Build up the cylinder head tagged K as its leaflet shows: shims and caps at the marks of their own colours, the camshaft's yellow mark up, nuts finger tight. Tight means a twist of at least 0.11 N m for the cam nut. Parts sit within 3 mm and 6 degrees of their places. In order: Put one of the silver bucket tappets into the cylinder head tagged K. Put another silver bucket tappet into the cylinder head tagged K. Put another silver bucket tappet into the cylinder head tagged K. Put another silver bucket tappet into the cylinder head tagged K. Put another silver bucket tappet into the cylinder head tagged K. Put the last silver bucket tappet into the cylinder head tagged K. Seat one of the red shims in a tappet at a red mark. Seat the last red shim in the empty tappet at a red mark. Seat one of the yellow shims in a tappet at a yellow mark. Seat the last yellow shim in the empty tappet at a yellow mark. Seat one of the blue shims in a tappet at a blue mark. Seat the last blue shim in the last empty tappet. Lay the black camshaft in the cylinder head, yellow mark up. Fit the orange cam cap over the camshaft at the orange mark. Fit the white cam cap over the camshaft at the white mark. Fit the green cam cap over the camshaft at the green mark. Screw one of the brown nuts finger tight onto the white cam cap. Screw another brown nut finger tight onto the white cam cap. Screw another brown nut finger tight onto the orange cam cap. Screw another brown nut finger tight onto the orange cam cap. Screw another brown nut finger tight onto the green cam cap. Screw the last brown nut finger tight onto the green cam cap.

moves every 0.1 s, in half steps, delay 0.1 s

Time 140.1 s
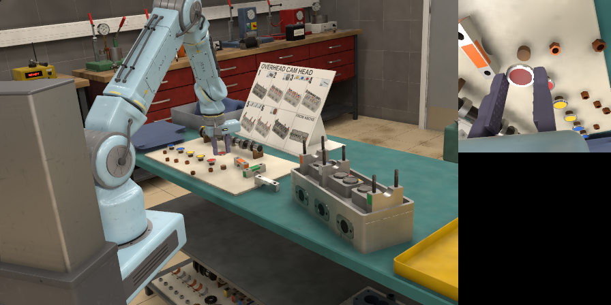C518 R478612600500600500406500466029e465501543

R536450457
R545456446
R548464441
R551466438
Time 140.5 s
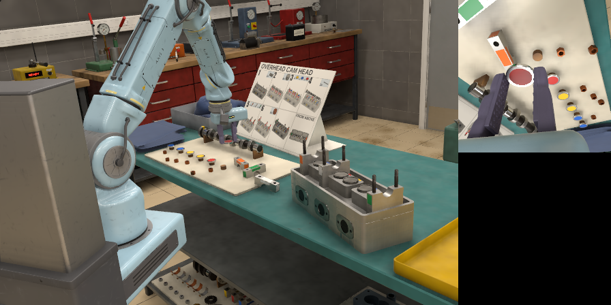C518 R486602589500600500406500466029e467494532

R549466437
R549466437
R549466437
R549466437
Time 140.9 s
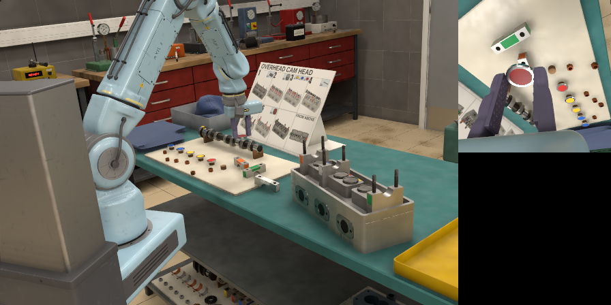C518 R497594576500600500406500466029e469488520

R549468437
R552470437
R553472435
R553476435
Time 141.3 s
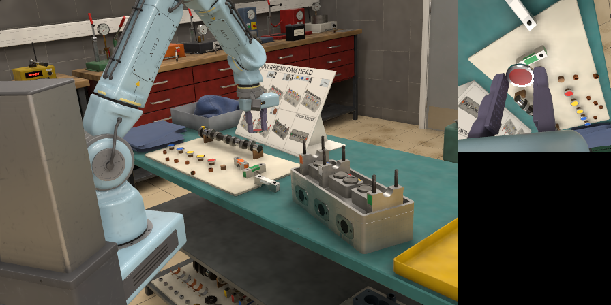C518 R508587562500600500406500466029e470485510

R553478435
R553482435
R553484435
R555488434
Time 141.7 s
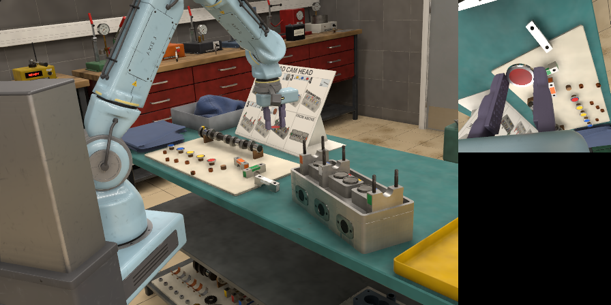C518 R520583548500600500406500466029e472484502

R556490432
R556494432
R555498434e524510465
R555500434
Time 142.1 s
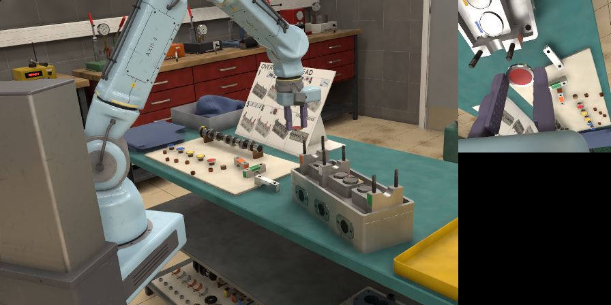C518 R532581533500600500406500466029e476485495

R558498433
R558498433
R555504437
R547524443
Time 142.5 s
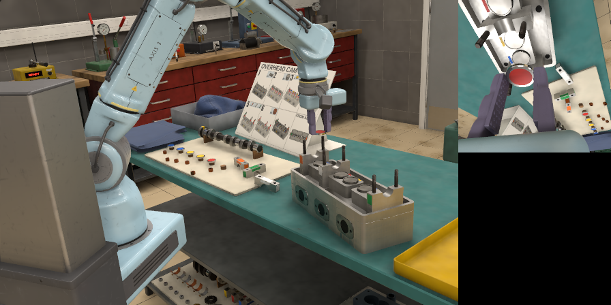C518 R544581519500600500406500466029e482488488

R537546455
R522558477
R509556492
R501550498
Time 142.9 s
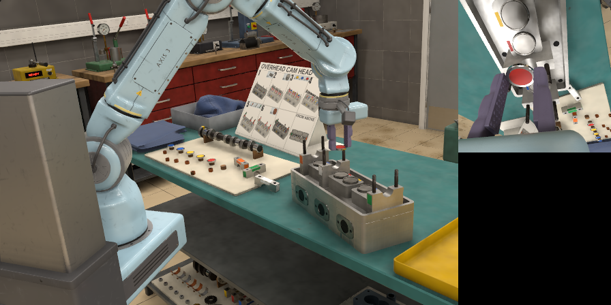C518 R551591511499600500406499466029e489494486

R500542500
R500530500
R500520500
R498512499
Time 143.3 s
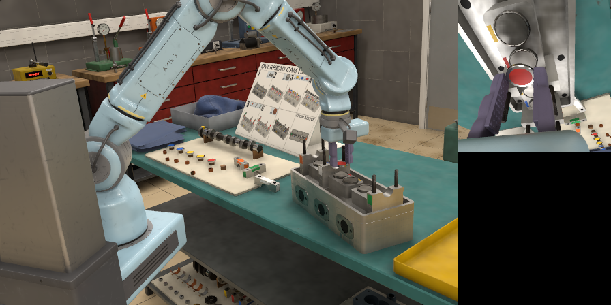C518 R551599511500600500406500466029e492497487

hold
hold
R500498500500498500500
hold
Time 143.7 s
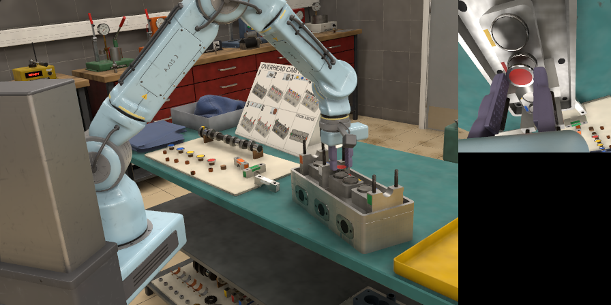C518 R551600511500600500406500466029e492497487

hold
R502502501
R502504501
R500508503
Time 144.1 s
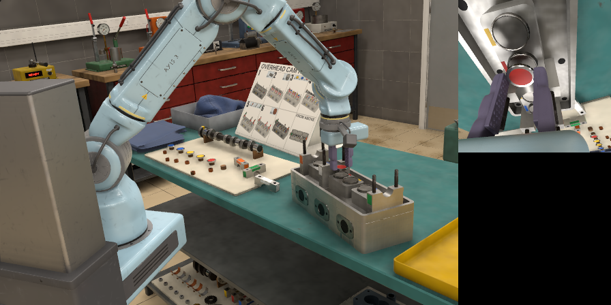C518 R551600511500600500406500465029e493497487

R499508502
R499508502
R499508502
R499508502
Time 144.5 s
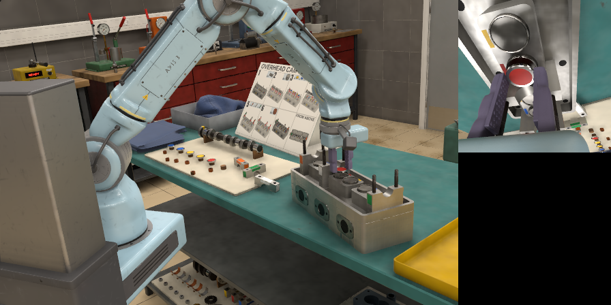C518 R551602511500600500406500465029e494498487

R500506500
hold
hold
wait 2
R500502500500502500500
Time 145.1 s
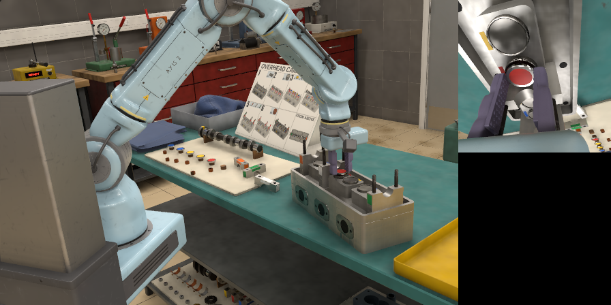C518 R551603511500600500406500465029e494498487

hold
R500502500
R500502500
R500504500
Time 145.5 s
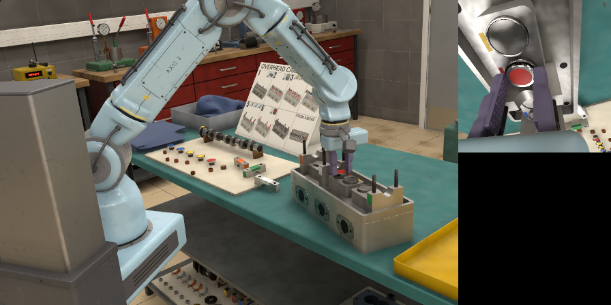C518 R551603511500600500406500466029e494498488

hold
R500502500
hold
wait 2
R500500500500500500514
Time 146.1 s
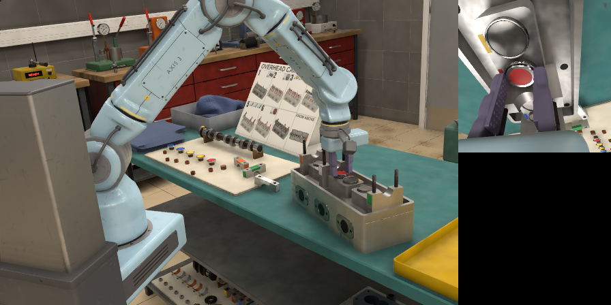C518 R551604511500600500406500466029e494499488

R500500500500500500508
hold
hold
R497500500
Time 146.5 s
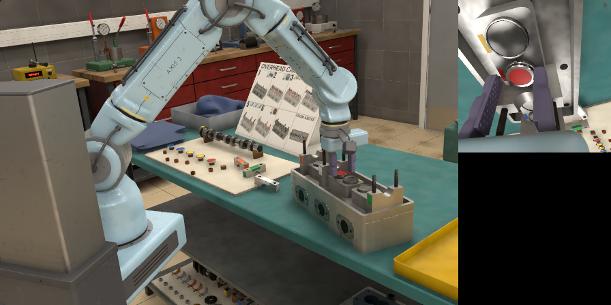C518 R551604511500600500406500466037e494499488

hold
R498494499
R500488500
R500486500
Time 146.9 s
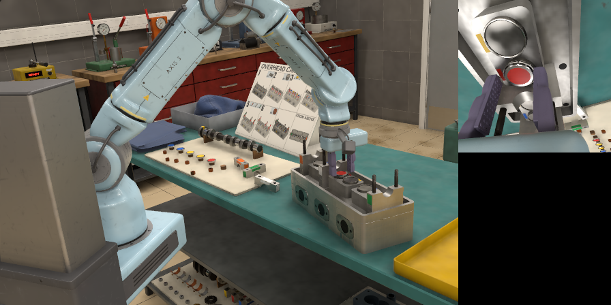C518 R550603511500600500406500466037e494498487

hold
hold
hold
R500488500500500500503
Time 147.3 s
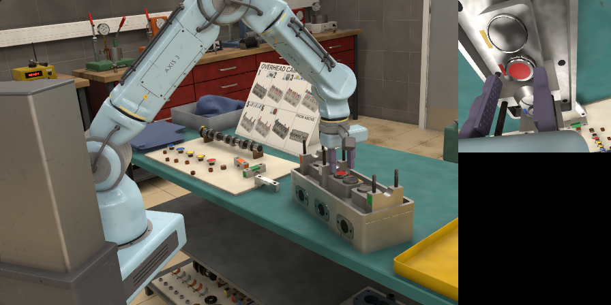C518 R550602511500600500406500466037e493497487

R500474500
R500456500
R499440502
R494426508
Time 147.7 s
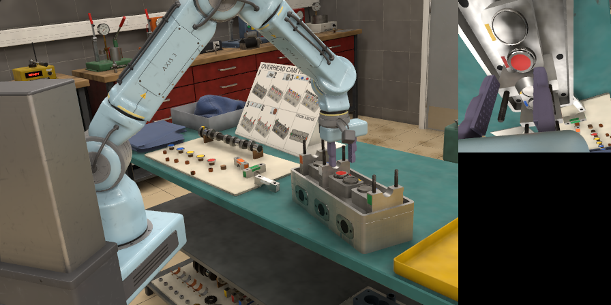C518 R550595511500600500406500466040e489493487

R483422520
R463446545
R445474566
R436494577
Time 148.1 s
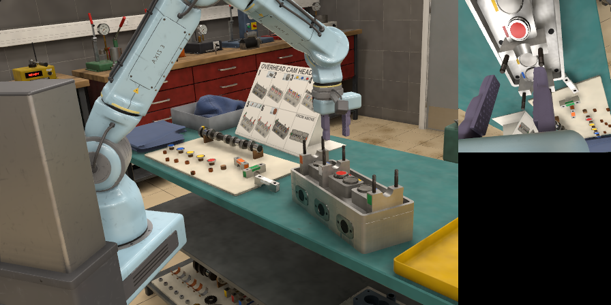C518 R544581518500600500406500466040e480487490

R436502577
R433504577
R434504577
R434504577500498500500
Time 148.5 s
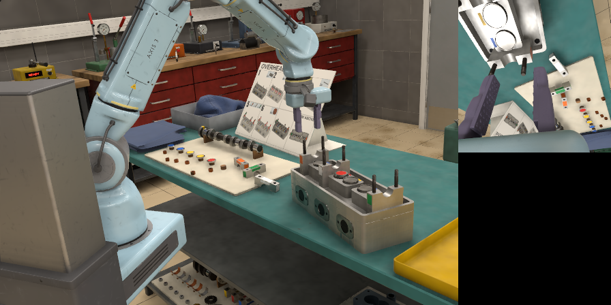C518 R530581535500600500406500466040e474484498

R435508579
R434510580
R434510577
R434512577
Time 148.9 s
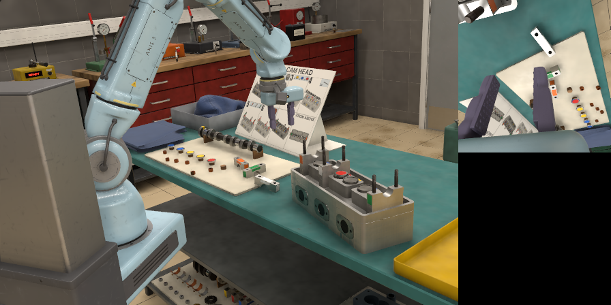C518 R516583552500600500406500465040e469484506

R436516577
R438520578
R438522578
R438524578e496518549
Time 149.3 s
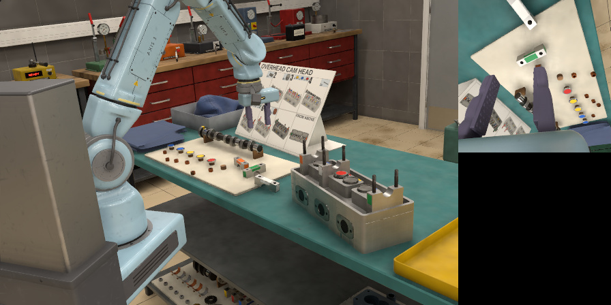C518 R502587569500600500406500465040e467486516

R438524576e496518549
R439524574
R435524579
R435526579
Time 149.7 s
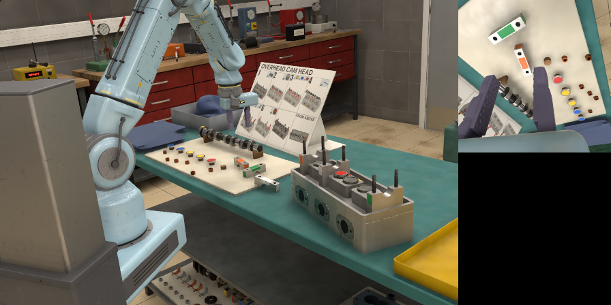C518 R488592586500600500406500465040e465490528

R438526576
R440534572
R446544569
R453558560
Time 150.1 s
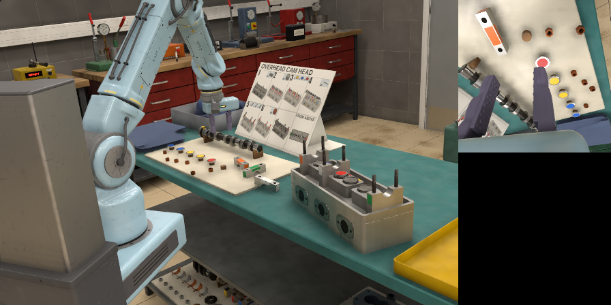C518 R475599602500600500406500465040e462498542

R462566549
R475568536
R485562524
R494546513
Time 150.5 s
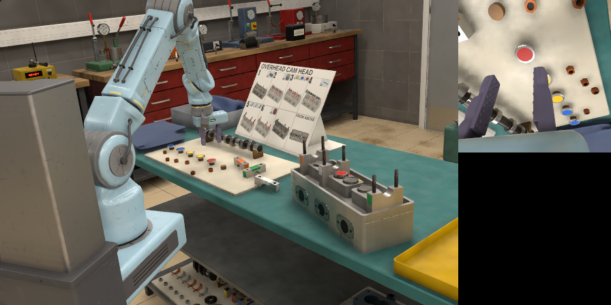C518 R468613612500600500406500465040e461508553

R496532507
R499516504
hold
hold
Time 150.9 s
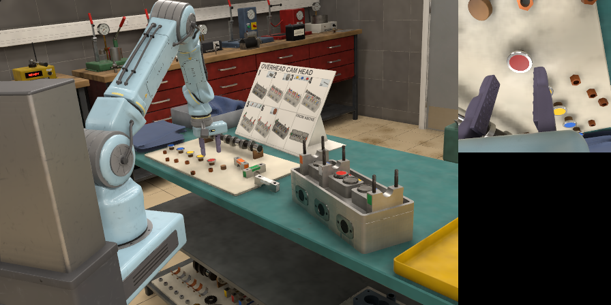C518 R467619613500600500406500465040e461511555

hold
R501502498
R501508498
R501514498
R500518500
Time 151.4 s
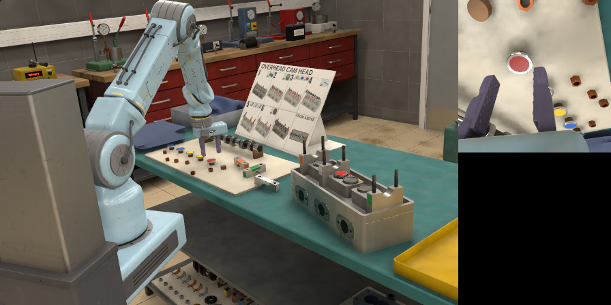C518 R467620613500600500406500465040e461512556

R501518498500502500500
R503518500
R503516500
R502512501
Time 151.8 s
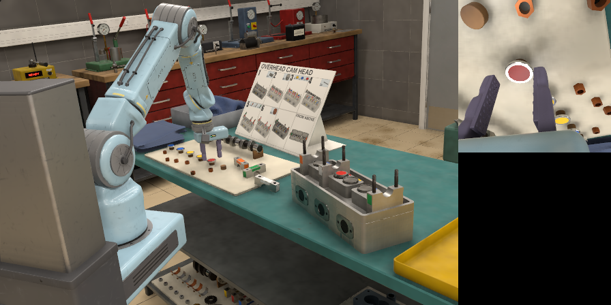C518 R467624613500600500406500466040e462514557

hold
hold
R500500500500500500460
hold
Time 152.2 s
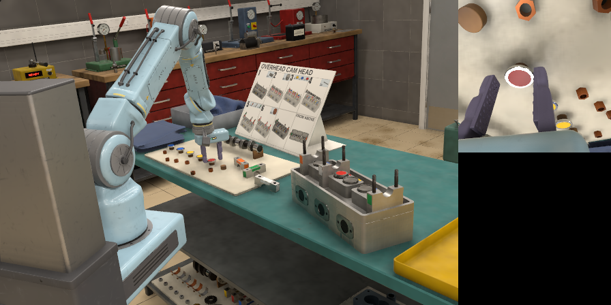C518 R467625613500600500406500466040e462514557

hold
hold
hold
hold
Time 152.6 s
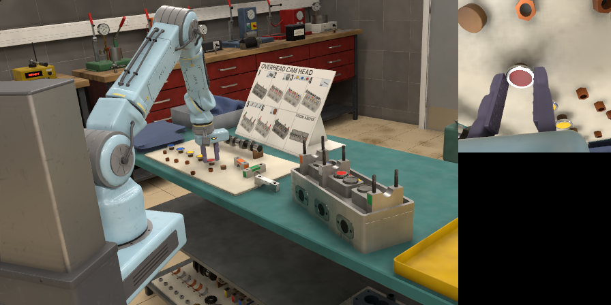C518 R467625613500600500406500466029e462514557

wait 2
R500490500
R500480500
R500470500
R504460498
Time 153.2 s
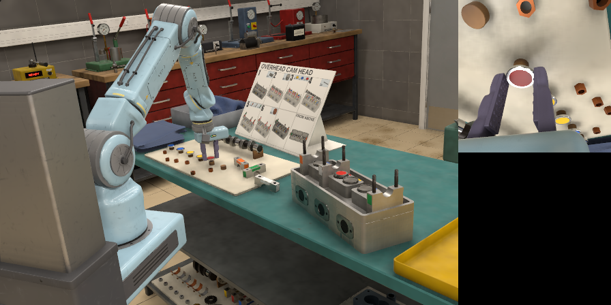C518 R467621613500600500406500466029e461512556

R509450489
R517444480
R526448462
R539456447
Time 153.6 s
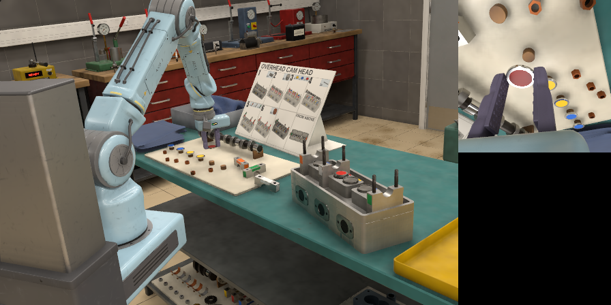C518 R471610609500600500406500466029e462504548

R547460437
R549464434
R550466433
R550468433
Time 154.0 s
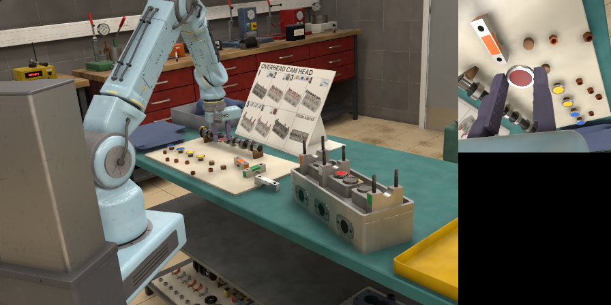C518 R482602594500600500406500466029e466496536

R549468431
R547466430
R549466431
R552466431
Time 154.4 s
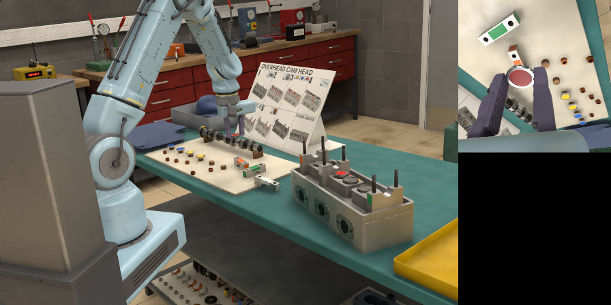C518 R492594579500600500406500466029e468489523

R550468433
R549468434
R550468433
R552470431
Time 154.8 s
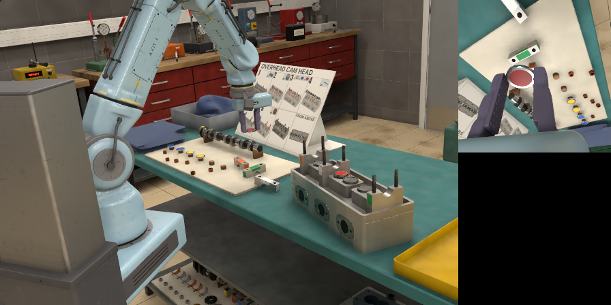C518 R503587565500600500406500466029e468485512

R551474428
R553480427
R553482427
R553484427
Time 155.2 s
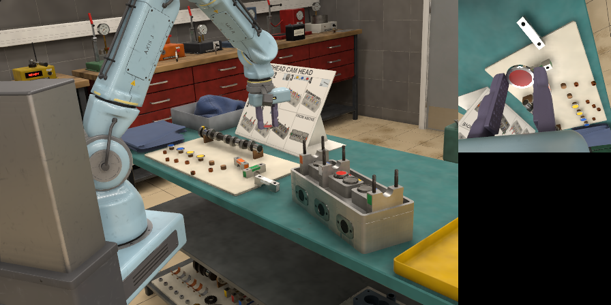C518 R515582549500600500406500466029e469482503

R551486426
R554490425e513500459
R552492424
R551496423
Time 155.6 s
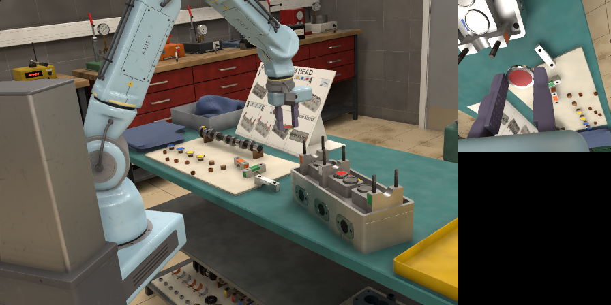C518 R526580532500600500406500466029e471482494

R550498427
R550500427
R551502426
R552502424
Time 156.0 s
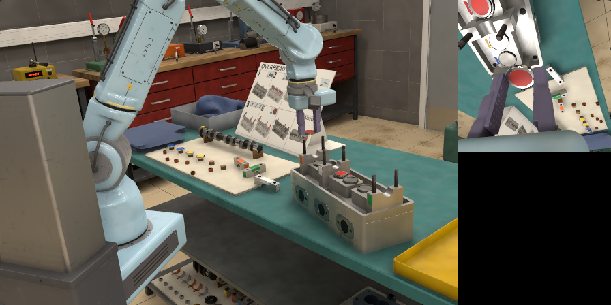C518 R537580516500600500406500466029e475484487

R551502426
R551502426
R551500426
R551500426
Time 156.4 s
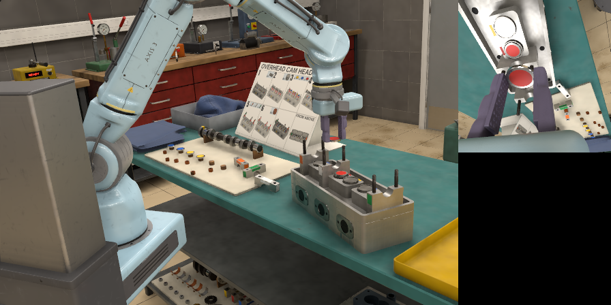C518 R548580500500600500406500466029e481487481

R551500426
R548506426
R545522433
R536542447
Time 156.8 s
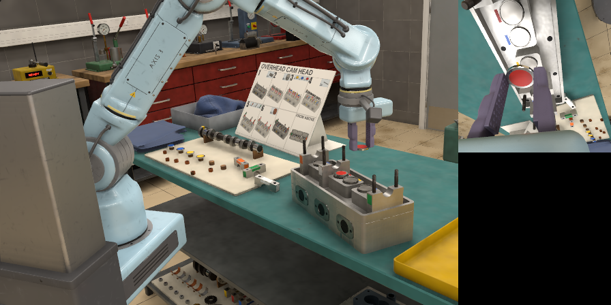C518 R559582485500600500406500466029e488493474

R524558465
R509560486
R501554498
R500546500
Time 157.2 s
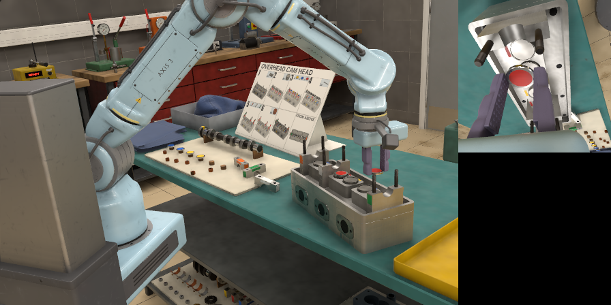C518 R562595480500600500406500466029e494499471

R499534502
R499522502
R502512501
hold
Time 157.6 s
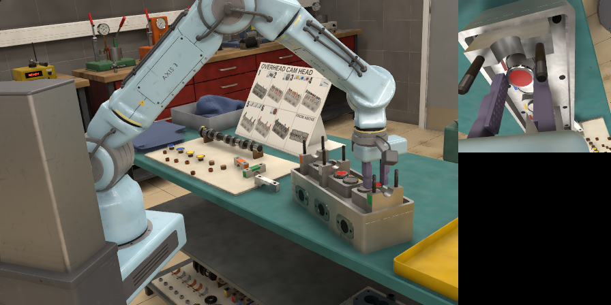C518 R562600480500600500406500466029e496501471

R500498500
hold
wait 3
R500502500
R500504500
